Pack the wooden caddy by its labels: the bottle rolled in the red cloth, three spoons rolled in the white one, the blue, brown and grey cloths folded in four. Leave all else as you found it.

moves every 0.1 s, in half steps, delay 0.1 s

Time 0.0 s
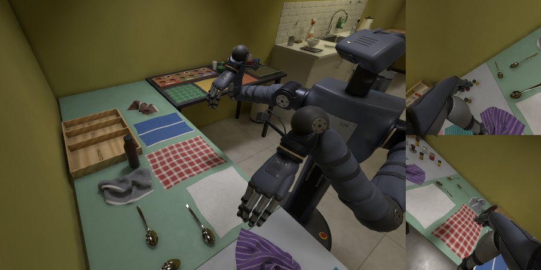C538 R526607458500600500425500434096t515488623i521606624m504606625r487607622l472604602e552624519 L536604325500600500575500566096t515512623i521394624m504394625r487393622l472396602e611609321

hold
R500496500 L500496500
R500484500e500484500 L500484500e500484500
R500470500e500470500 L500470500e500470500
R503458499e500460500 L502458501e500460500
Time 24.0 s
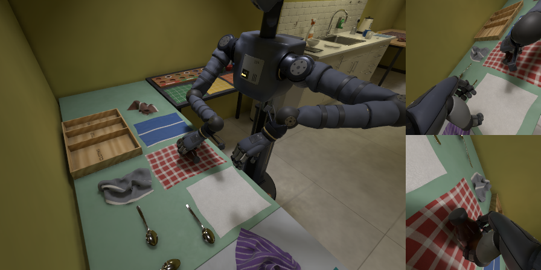C538 R485669439475588539416500446045t516516624i521575625m504577625r487575622l472571609e491627510 L542629384500600500599500513045t515483624i521423625m504424625r488423622l473420610e645570379

R500508500
R502508501
R502506501
R500506500
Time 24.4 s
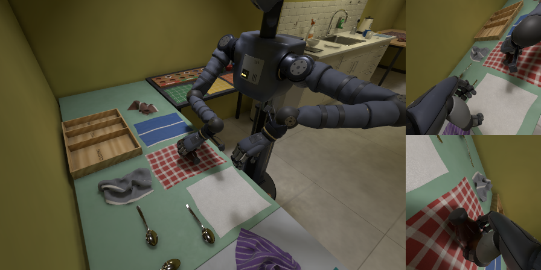C538 R485670439475588540416500446045t516516624i521575625m504577625r487575622l472571609e491628510 L542629384500600500599500513045t515483624i521423625m504424625r488423622l473420610e645570379

R500508500e496498498
R500508500
R499506502499502502500
R500506500
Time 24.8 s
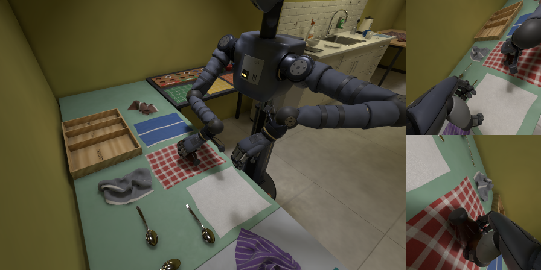C538 R485673439475588539415500447045t516516624i521575625m504577625r487575622l472571609e491628510 L542629384500600500599500513045t515483624i521423625m504424625r488423622l473420610e645570379

R500508500
hold
R502502501
hold
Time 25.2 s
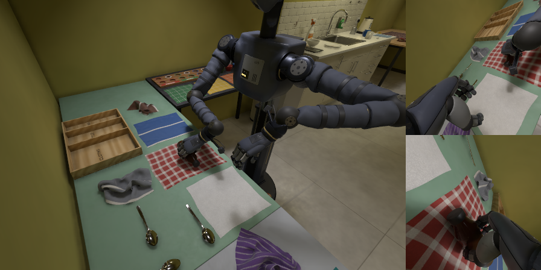C538 R485673439475588540415499447045t516516624i521575626m504577625r487575622l472571609e492628510 L542629384500600500599500513045t515483624i521423625m504424625r488423622l473420610e645570379

hold
R499502502t500531492i500482496m500489498r501495499
Rt500511498i500494499m500496499r500498500
Rt500499500i500501500m500501500r500501500l500501500
R500500500t500495500i500506500m500504500r500502500l500503500
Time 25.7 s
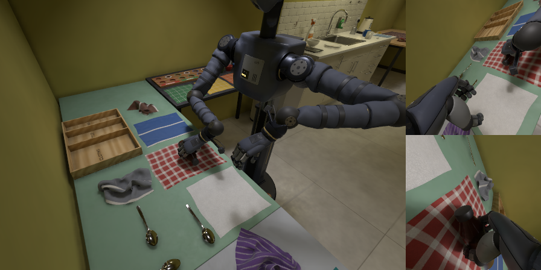C538 R485674439475588540415500447044t516516624i521574625m504577625r487576622l472571609e492628510 L542629384500600500599500513045t515483624i521423625m504424625r488423622l473420610e645570379

Rt499494500i500506500m500505500r500503500l500504500
Rt499495500i500505500m500505500r500504500l500505500
Rt499489500i499512500m500511500r500511500l500517500
Ri500513500m500511500r500512500l501515500
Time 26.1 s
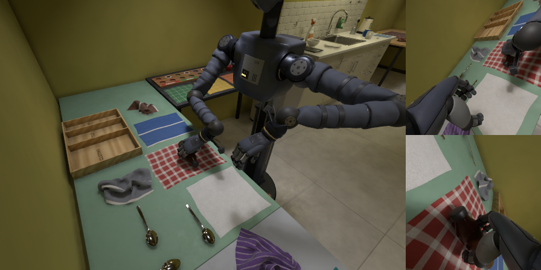C538 R485674439475588539415499447064t515506624i521585626m504586625r487585622l472585610e492628510 L542629384500600500599500513045t515483624i521423625m504424625r488423622l473420610e645570379

Ri500509500m500507500
Rt500498500l500504499
hold
Rt500501500
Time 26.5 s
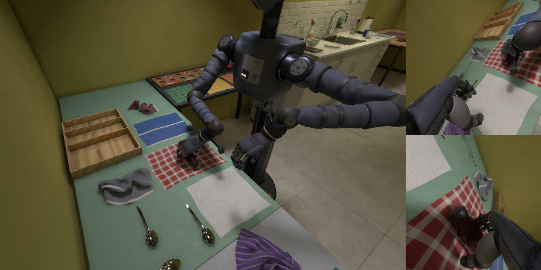C538 R485674439475588539415500447073t515502624i521591625m504591625r487590622l473591609e492628510 L542629384500600500599500513045t515483624i521423625m504424625r488423622l473420610e645570379

hold
hold
hold
hold
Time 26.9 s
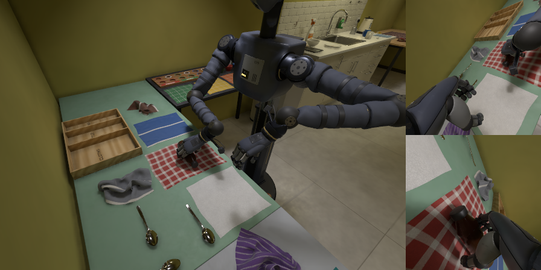C538 R485674439475588539415500447073t515503624i521591625m504591625r487590622l472591609e492628510 L542629384500600500599500513045t515483624i521423625m504424625r488423622l473420610e645570379

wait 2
R504478493 L499502506500502500500
R508456489 L496506512
R510440485 L493510521
R508436489 L491516531
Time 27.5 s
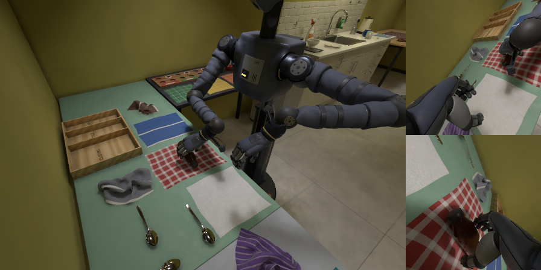C538 R487665437475589539415499447073t515503624i521591625m504591625r487590622l472591609e491626507 L541630387500600500599500513045t515483624i521423625m504424625r488423622l473420610e644572378

R504448505496496495500 L486522540500498500500
R501464521489490490500 L481528549500496500500
R499478540487488486500e469504560 L477534558500494500500
R502482557485490485500e467506575 L472540567500494500500
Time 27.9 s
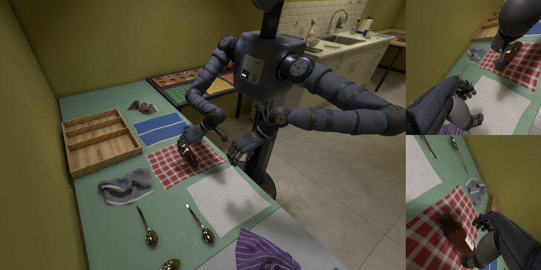C538 R487657439477592533418501443073t515503624i521591625m504591625r487590622l472591609e486626513 L538635395500600500599500515045t515483624i521423625m504424625r488423622l473420610e638582376

R504484565484490487500 L470544570498494499500
R507488569484490487500 L472548571498494499500
R508494567485490485500 L474548568500494500500
R511500562487490486500 L476548564500494500500
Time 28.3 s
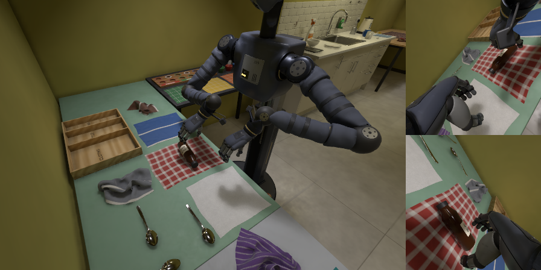C538 R489654455486597518424501435073t515503624i521591625m504591625r487590622l472591609e482628533 L531647412500600500598500520045t515483624i521423625m504424625r488423622l473420610e626603378

R513510557488490489500 L477552560500494500500
R516520551488492489500 L478554559500494500500
R519534550489492490500 L480556555500494500500
R520544549489492490500 L481556553500494500500e468556540
